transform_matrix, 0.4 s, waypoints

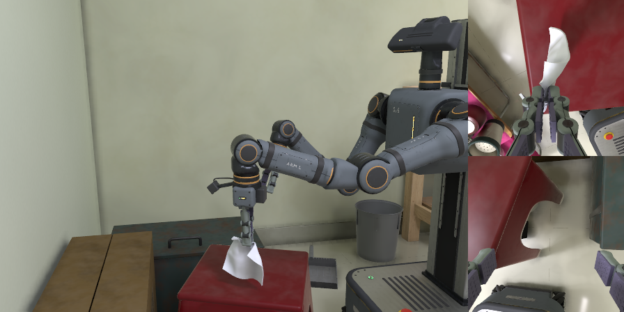R 520 -194 575, 34 19 -92, 0 -98 -21, 106. L 661 208 583, -2 -4 -100, -43 -90 4, 4. Camera 849 1176 1007, -16 -96 -21, -99 16 -2
right matrix: 0.939 0.002 0.343 0.520 -0.069 -0.978 0.194 -0.194 0.336 -0.206 -0.919 0.575; gripper: 0.106
left matrix: 0.900 -0.435 -0.017 0.661 -0.435 -0.900 -0.038 0.208 0.001 0.042 -0.999 0.583; gripper: 0.004

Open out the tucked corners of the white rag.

right matrix: 0.939 0.001 0.343 0.520 -0.070 -0.978 0.194 -0.194 0.336 -0.207 -0.919 0.575
left matrix: 0.900 -0.436 0.001 0.632 -0.436 -0.900 0.001 0.149 0.000 -0.001 -1.000 0.517; gripper: 0.006
